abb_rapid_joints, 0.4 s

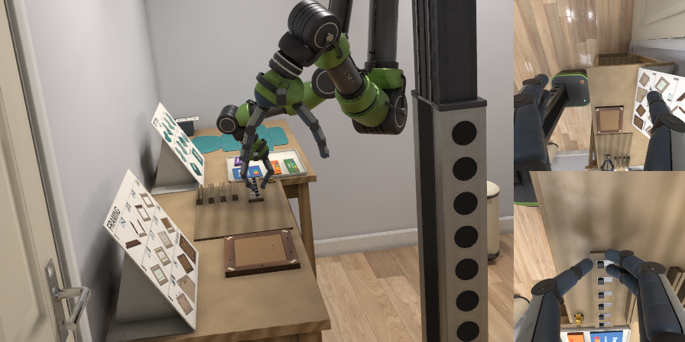R joints 19 4 74 -15 -114 -25, 391 -350 867, 3 1 -100, 100 8 3, 16, tips 0 -17 145, 12 16 147, -12 16 147. L joints 54 6 129 37 -108 137, 358 497 1192, 2 2 -100, 99 -14 2, 126, tips 0 75 145, 12 -74 147, -12 -74 147. Torso joints 828. Base. Camera 447 1669 1502, -3 -96 -28, -99 6 -11
T_ROB_R: MoveAbsJ [18.6,4.4,74.0,-15.2,-113.6,-25.2], vmax, fine, tool0;
T_ROB_R: g_MoveTo 15.7;
T_ROB_R: Set_thumb [0.0,-17.1,145.2];
T_ROB_R: Set_index [11.5,15.6,146.9];
T_ROB_R: Set_middle [-11.5,15.8,146.8];
T_ROB_L: MoveAbsJ [54.3,5.9,128.9,37.1,-107.7,137.4], vmax, fine, tool0;
T_ROB_L: g_MoveTo 126.1;
T_ROB_L: Set_thumb [0.0,75.2,145.4];
T_ROB_L: Set_index [11.5,-74.1,146.5];
T_ROB_L: Set_middle [-11.5,-74.1,146.5];
Set_torso [827.6];
Set_base [0.0,0.0,0.0];

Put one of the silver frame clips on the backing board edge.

T_ROB_R: MoveAbsJ [22.1,7.2,67.8,-14.3,-110.5,-23.0], vmax, fine, tool0;
T_ROB_R: g_MoveTo 16.1;
T_ROB_R: Set_thumb [0.0,-17.4,145.3];
T_ROB_R: Set_index [11.5,15.5,147.0];
T_ROB_R: Set_middle [-11.5,16.1,147.0];
Set_base [0.0,0.1,0.0];
